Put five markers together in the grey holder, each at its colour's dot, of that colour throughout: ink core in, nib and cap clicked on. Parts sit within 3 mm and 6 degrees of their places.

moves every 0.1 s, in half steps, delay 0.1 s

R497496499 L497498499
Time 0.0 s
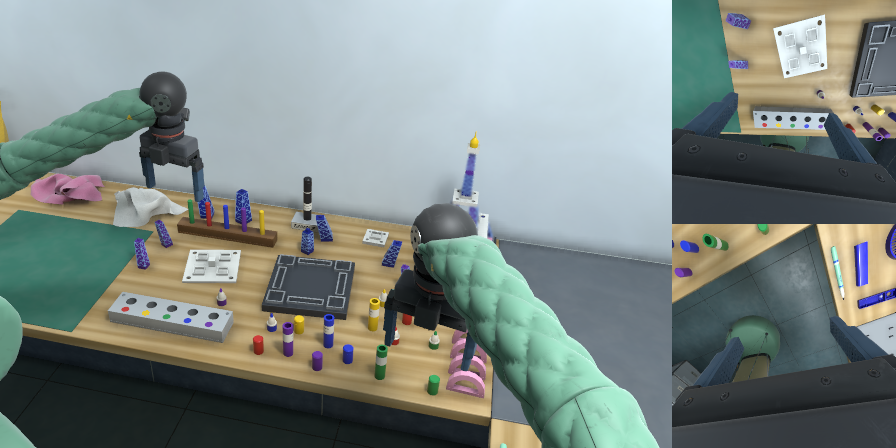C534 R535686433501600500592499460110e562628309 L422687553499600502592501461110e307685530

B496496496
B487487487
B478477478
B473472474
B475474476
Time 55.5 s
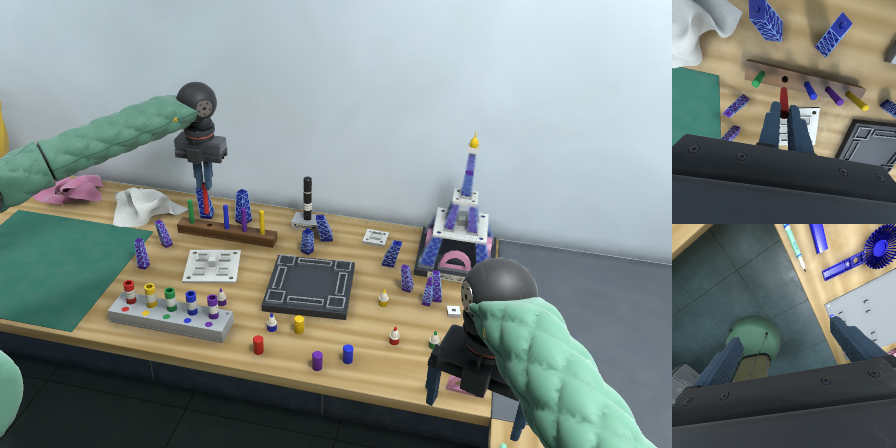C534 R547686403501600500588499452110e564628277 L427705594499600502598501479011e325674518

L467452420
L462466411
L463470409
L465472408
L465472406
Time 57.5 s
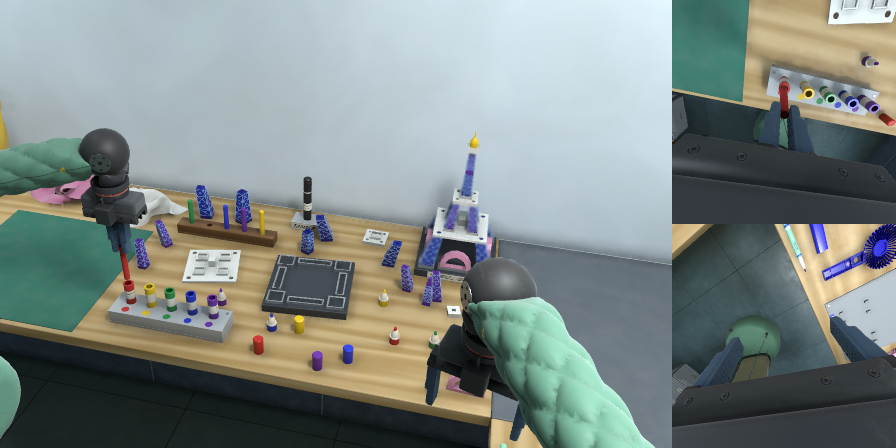C534 R547686403501600500588499452110e563628278 L400703523499600502598501479011e276674500

hold
L499504498
L499510498
L499516498e505500503
L499516498
L497510499
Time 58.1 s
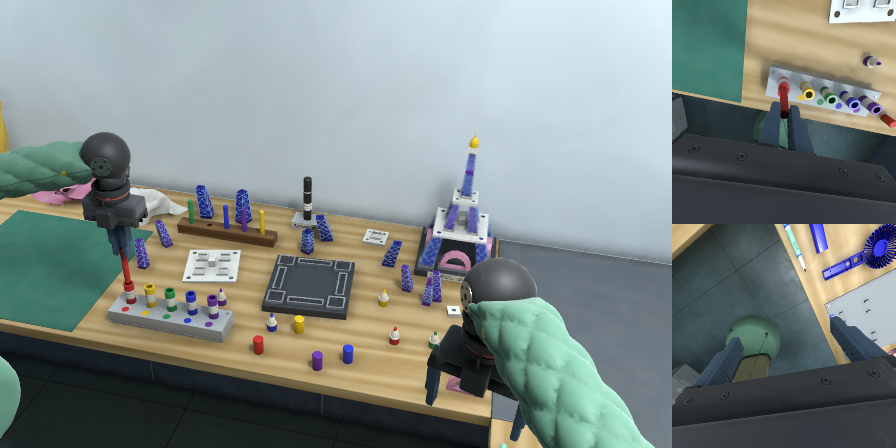C534 R547686403501600500588499452110e563628278 L400706523499600502598501479011e276674500

L497502499
hold
hold
L497520499
L497544499
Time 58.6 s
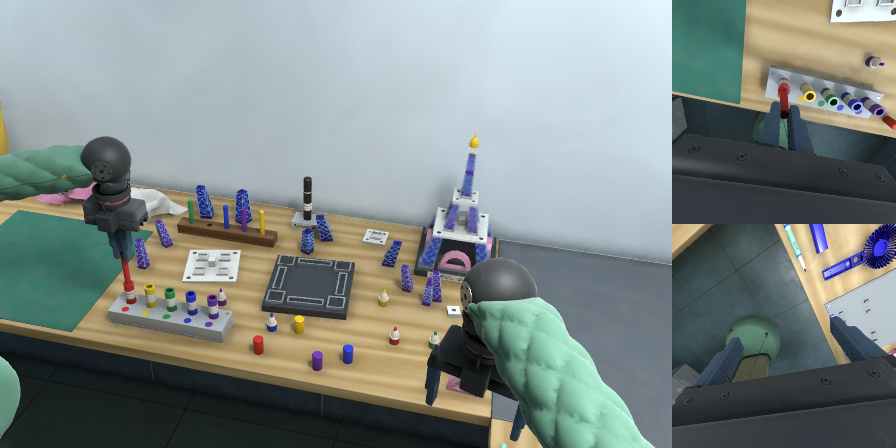C534 R547686403501600500588499452110e563628278 L400708523499600502598501479011e275675500

L497562499
L497566499
L499550498
L499526498500500500514
L499508498500500500512
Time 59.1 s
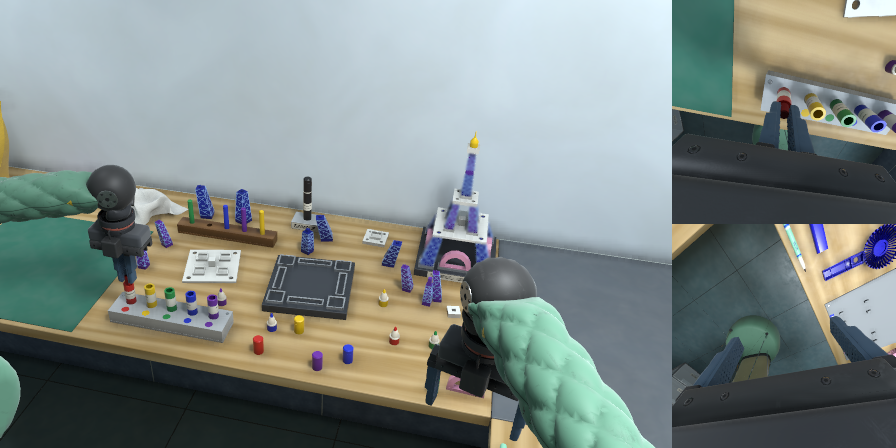C534 R547686403501600500588499452110e563628278 L400722523499600502598501479014e274681500

hold
hold
hold
hold
hold
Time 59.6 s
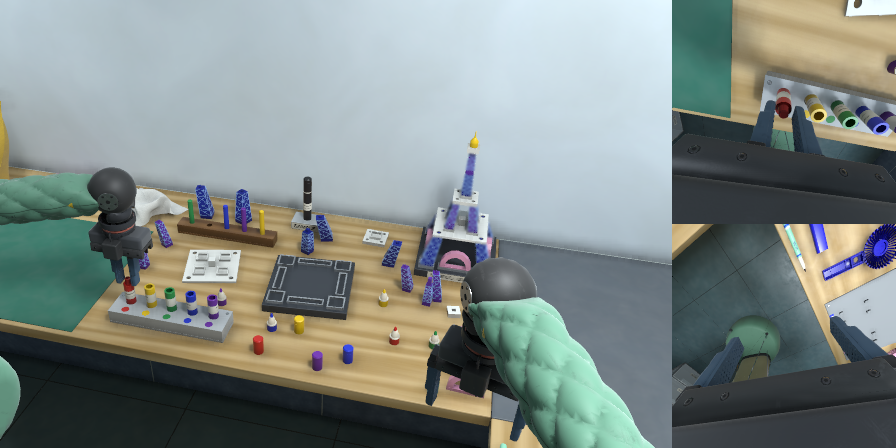C534 R547686403501600500588499452110e563628278 L400723523499600502598502479023e274681500

hold
L497484499499500498503
L498466501
L505442509e518478509
L515426521e533470517
L535426537e553468528
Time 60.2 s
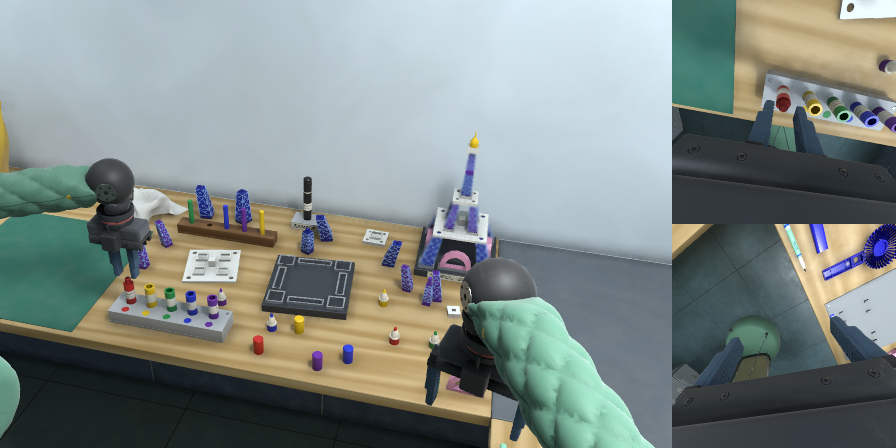C534 R547686403501600500588499452110e563628278 L401714525500600501598501479026e277677501

L552446553
L562468566
L566486572
L566492572
L565492574e585490532
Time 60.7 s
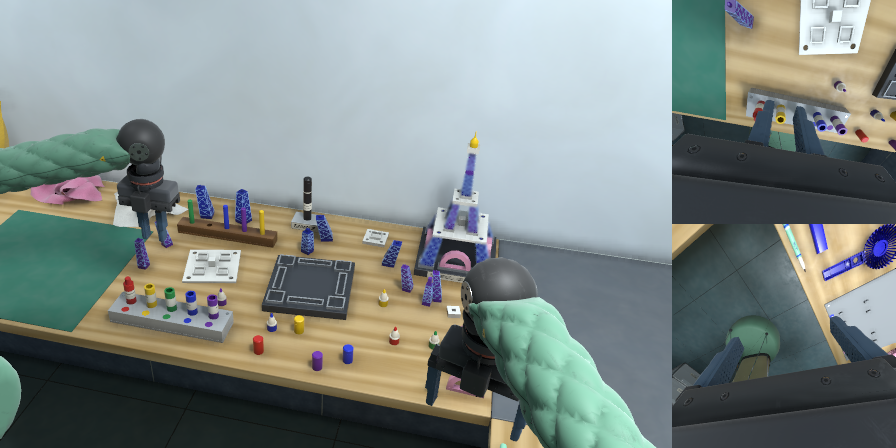C534 R547686404501600500588499452110e563628278 L416704541499600501598501479026e296673510

L565492576
L565492576
L567492575
L565492574
L565492574
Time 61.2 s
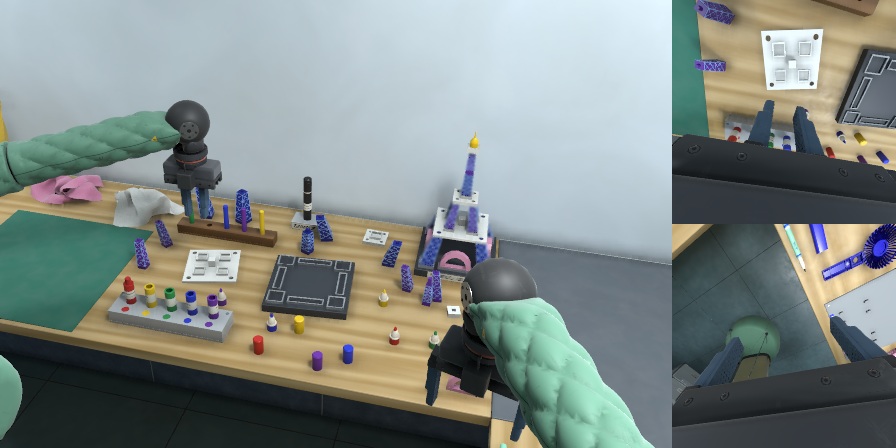C534 R547686403501600500588499452110e563628277 L437702563499600500598501479026e319671516

L563492575
L565494574e609490512
L564498572
L561514569
L551536564
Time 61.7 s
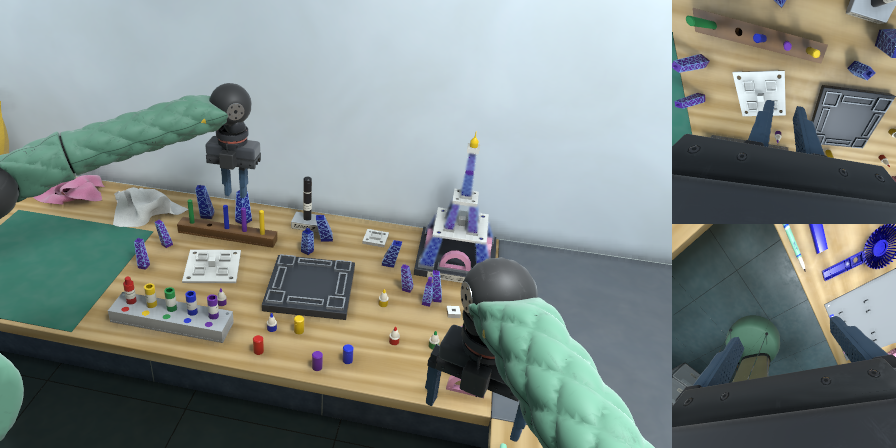C534 R547686403501600500588499452110e563628277 L453702581499600500598501479026e344669519

L539560551
L525570534
L512562519
L504540505
L497518499
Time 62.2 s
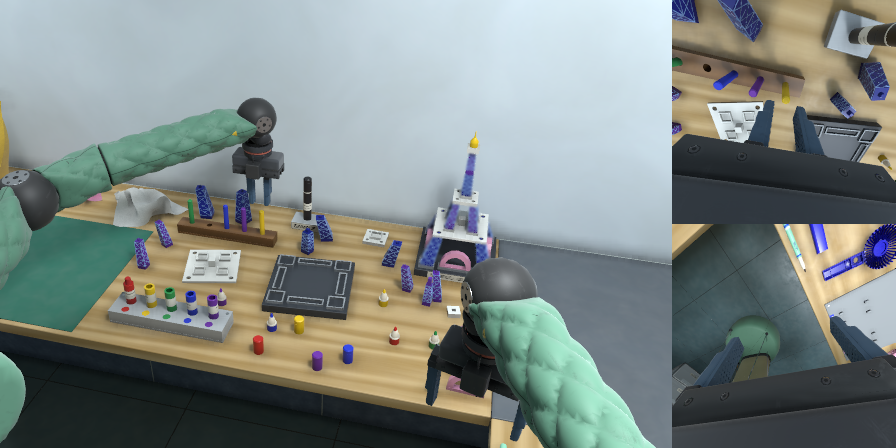C534 R547686404501600500588499452110e563628277 L462717591499600501598501479026e354675519

L497504499
hold
hold
L499506498
L499512498
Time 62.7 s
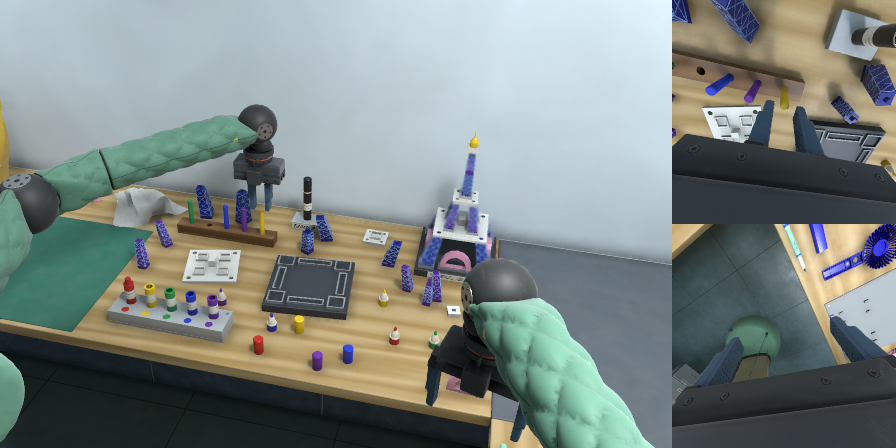C534 R547686403501600500588499452110e563628277 L462720591500600501598501479026e354676519

L500520500
L498522501
L498516501
hold
hold
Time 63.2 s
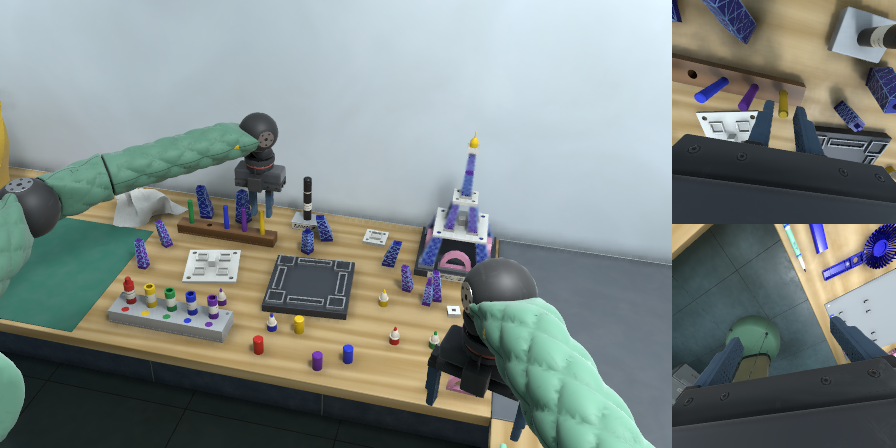C534 R547686403501600500588499452110e563628277 L463724591499600501598501479026e355678519

L497496499500500500474
hold
hold
hold
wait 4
L497486499
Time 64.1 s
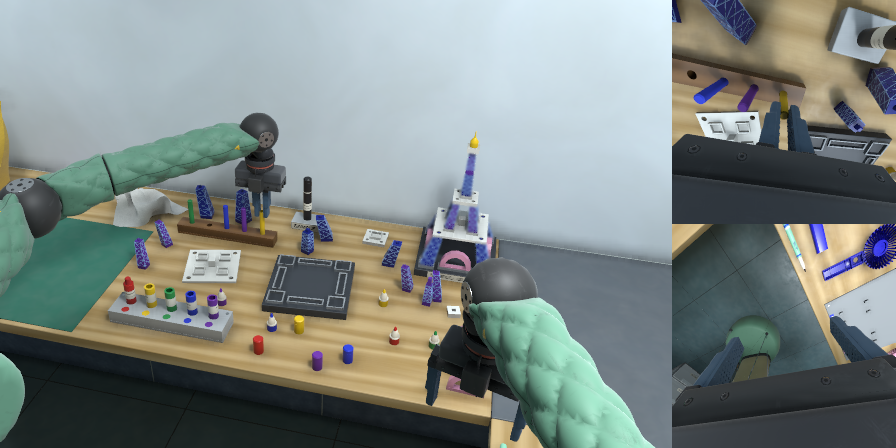C534 R547686403501600500588499452110e563628277 L463724592499600501598501479011e355678519

L497470499
L497444497
L493424492
L481412472
L466418452
